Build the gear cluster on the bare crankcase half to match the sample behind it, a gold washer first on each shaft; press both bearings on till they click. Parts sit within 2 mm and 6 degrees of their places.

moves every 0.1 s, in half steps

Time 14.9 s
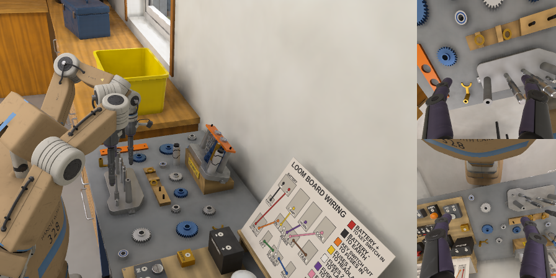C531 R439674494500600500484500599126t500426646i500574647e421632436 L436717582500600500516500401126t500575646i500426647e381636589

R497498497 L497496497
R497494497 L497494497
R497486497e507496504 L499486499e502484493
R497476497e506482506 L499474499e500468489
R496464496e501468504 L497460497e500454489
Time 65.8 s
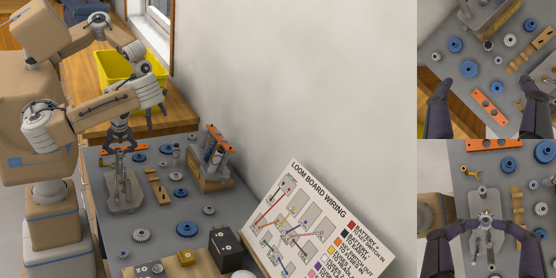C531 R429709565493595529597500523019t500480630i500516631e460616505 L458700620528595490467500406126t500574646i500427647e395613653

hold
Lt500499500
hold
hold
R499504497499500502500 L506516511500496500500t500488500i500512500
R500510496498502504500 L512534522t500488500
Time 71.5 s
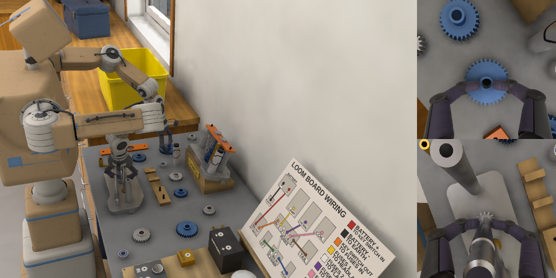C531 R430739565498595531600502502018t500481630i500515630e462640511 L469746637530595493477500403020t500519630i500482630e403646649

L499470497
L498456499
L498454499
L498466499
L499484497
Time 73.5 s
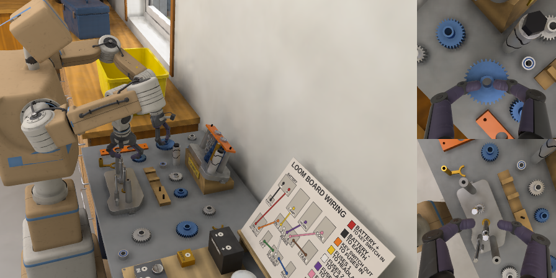C531 R437711559500596528600501494036t500473630i500526630e462618502 L465733628529595489467499406019t500519631i500483630e402637652

R582486428488528502500e513482425 L461448402498532499500
R586504423487528501500 L458446396498532499500
R586518423487528501500 L457446396497534501500
R582524426488526502500 L457448400497534501500
R582530428488526502500 L457448400497534501500
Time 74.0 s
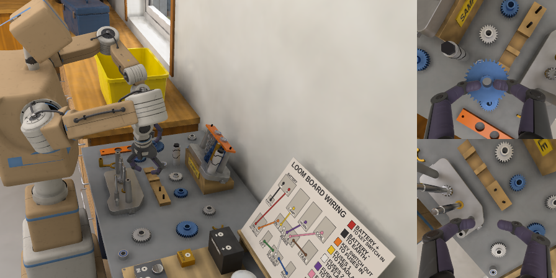C531 R459714540504598517595502470036t500473630i500526630e466617484 L455721602525595480441499419019t500519631i500483630e402627649

R582532428488528502500 L458448398497534501500
R582536428488528502500 L457450396497534501500
R581540430490526502500 L456452397497534501500
R578544431490526502500e504526480 L456454397497534501500
R575544434490526502500 L455456399497534503500
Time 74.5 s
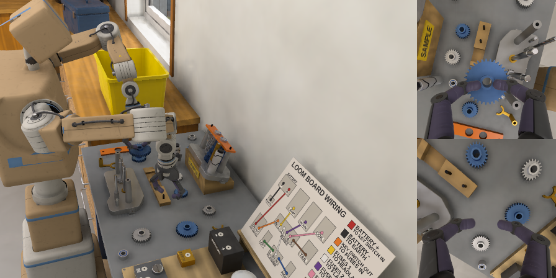C531 R480725522503600507586501448036t500473630i500526630e467624473 L445710576518594472420497440019t500519631i500483630e406619639

R575548434490526502500 L455460395495534502500
R572552436490524502500 L456466397496534500500
R561552445492520503500 L461482410497530501500
R547546459495516502500 L468496431497524501500
R529538477496510500500 L477510456497516501500
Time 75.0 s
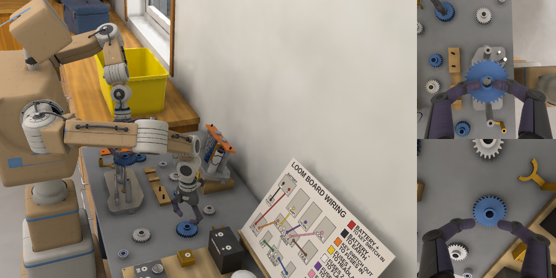C531 R497739507499600500575501433036t500473630i500526630e469634473 L436706552508594466407495463019t500519631i500483630e410616624

R512526492 L488516482
R500514500 L494512500
hold
hold
hold
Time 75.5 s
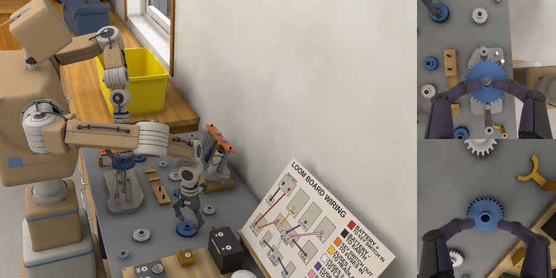C531 R498742507500600500574500433036t500473630i500526630e469637475 L435708551508594466407495464019t500519631i500483630e411618622

hold
hold
R497494503 L498496504
L498496506
hold
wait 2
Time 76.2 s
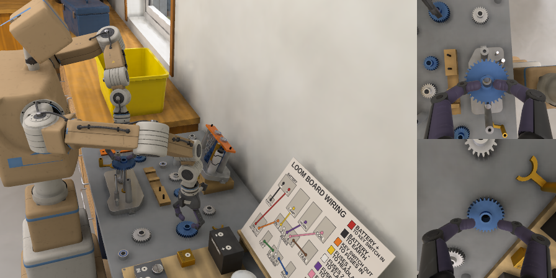C531 R498741507500600500574500433036t500473630i500526630e469636475 L435708552508594466407495464019t500519631i500483630e411618622

Lt500485489i500521488
hold
hold
hold
hold
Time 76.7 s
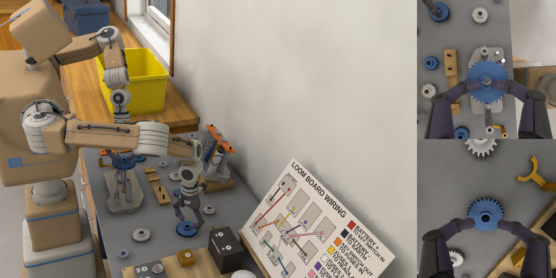C531 R498741507500600500574500433036t500473630i500526630e469636475 L435708552508594466407495464019t500518630i500482632e411618622

Lt500487491i500522485
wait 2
R495510502t500506500i500495501 L496500500501496498500
R495520502 L496506500502492496500
R495522502500502500500t500505500i500495500 L496514500501492498500
R497516501t500503500i500495500 L497518501
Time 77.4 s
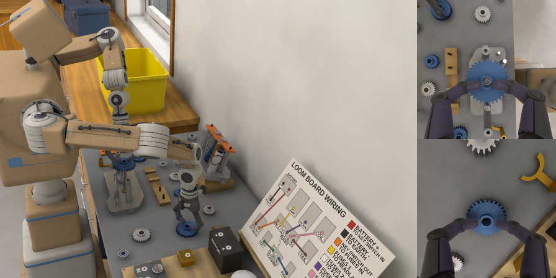C531 R497745508500600500574500433026t500479630i500522631e469639476 L435711552510594467408496460019t500518630i500482632e412620621

R497508501i500494500 L497520503
Rt500502500 L497524503
Rt500500499i500496498 L496532500503500499500
Rt500506496i500488493 L496542500
Rt500511493i500480487 L496554500503500499500
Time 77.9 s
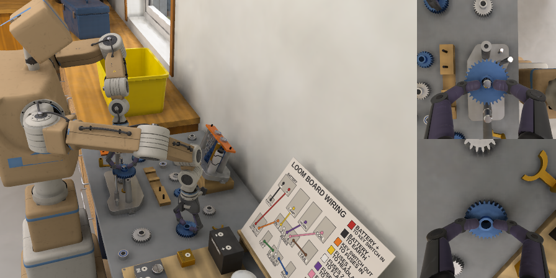C531 R497746508500600500574500432021t500480630i500518630e469640476 L435719552510594468408497460019t500519630i500483631e414625620

Rt500513493i500479487 L497564501503498499500
Rt500514493i500478488 L497560501505498498500
L497548503
Rt500513493i500480489 L497532503
Rt500509495i500485492 L497516501
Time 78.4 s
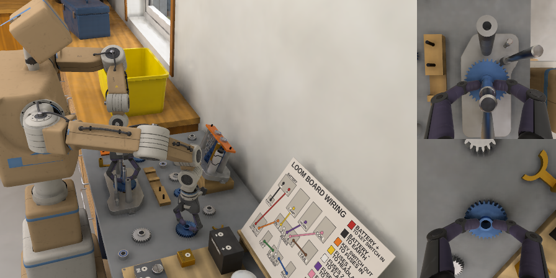C531 R497746508500600500574500432020t500481630i500517630e469640476 L435733552511595471409498459019t500519630i500483631e415636616

Rt500506497i500490495 L497504501
R496494500 L497498501
R496484500
R497470501i500489495
R497458501t500508496i500488494
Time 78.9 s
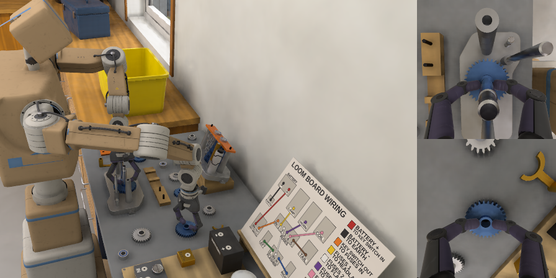C531 R497744508500600500574500432020t500480630i500516630e469638475 L435735552511595471409498459019t500519630i500483631e415637616

R496456500t500510495i500486493
R496466500t500511494i500484491
Rt500513493i500482490
R497492501t500514492i500480488 Lt500487492i500522484
Rt500515491i500478486
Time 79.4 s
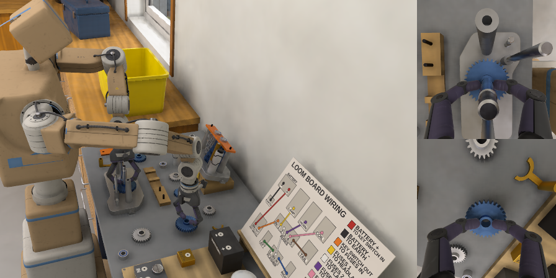C531 R497738507500600500574500432019t500481631i500517631e469635474 L435735552511595471409498459019t500519630i500483631e415636616

Rt500515490i500477484
Rt500516490i500476484 L497496503500494500500
L497498503500488500500
L497504501500490500500
L497510501
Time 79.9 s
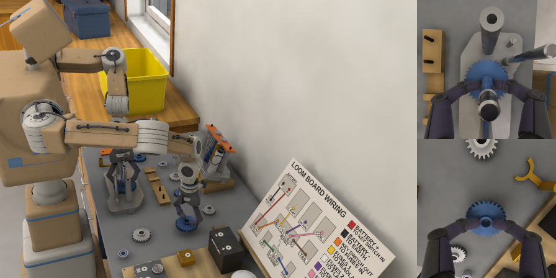C531 R497738507500600500574500432019t500481631i500517631e469635474 L435735552513595471411498454019t500519630i500483631e415637616

L497512501500498500500
L497510503
hold
hold
hold
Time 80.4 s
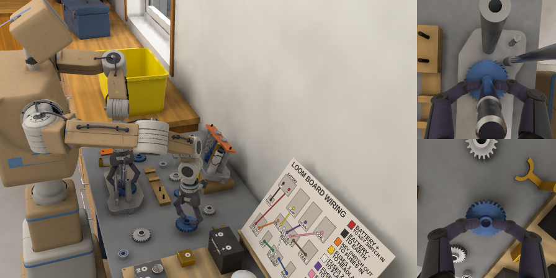C531 R497738507500600500574500432019t500481631i500517631e469635474 L435739552513595472412498453019t500519630i500483631e415639615

hold
hold
L497496501t500493496i500512494
L497494501t500499500i500501500
Lt500502500i500498500
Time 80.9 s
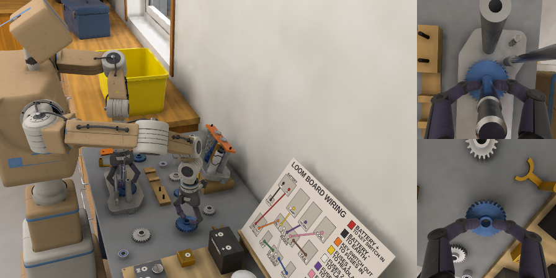C531 R497738508500600500574500432019t500481631i500517631e469635474 L435739552513595472412498453019t500519631i500483631e415639615

L497488501t500505500i500495500
L495476502t500509500i500490500
R495494502 L494460504t500506500i500492500
R483484510 L492432508500498500500e496448509
R467472523501498498500 L488410513502494501500e492428510
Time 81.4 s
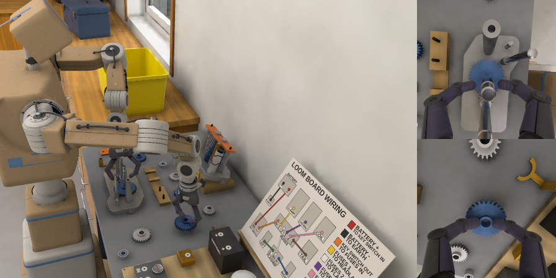C531 R496737509500600500574500433019t500481631i500517631e469634474 L435728553513595472412498452036t500527630i500474631e415633617

R445456538 L477402525506488502500
R426446549500498500500 L464410539507484505500
R417438559499498502500 L456430555510476506500
R414438562499498502500 L446454569511470509500
R415442560499498502500 L444482572513468510500
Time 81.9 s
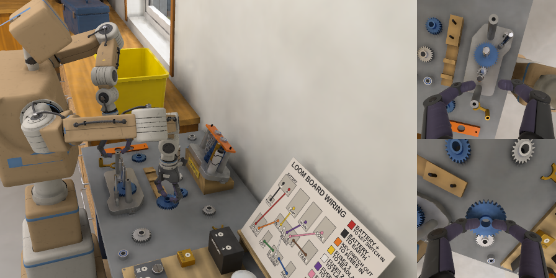C531 R477724522501600500575499434019t500481631i500517631e468626476 L425711566514597481423499436037t500527630i500474631e410616624

R412442561499498502500 L442500573513468510500
R412442561499496502500e490464556 L442518573513468512500
R412444561e486462559 L442530573511468511500
R412446561e482464564 L442542573510468513500
R410448560500498500500 L444552572510468513500
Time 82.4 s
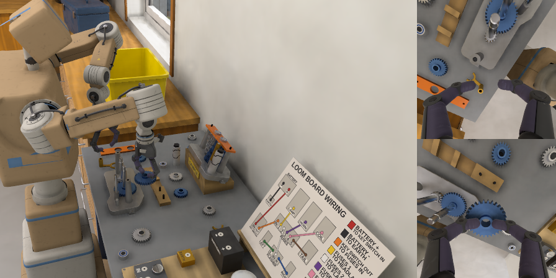C531 R455711537501600500576499435019t500481631i500517631e465617489 L410718584508599494444499417037t500527630i500474631e408616631

R407452563 L445562570510470513500
R411460563499496502500 L451568562509474510500
R421476554 L461566547505480509500e502556522
R437494543 L474560532504486506500
R459510526 L484546517503492503500
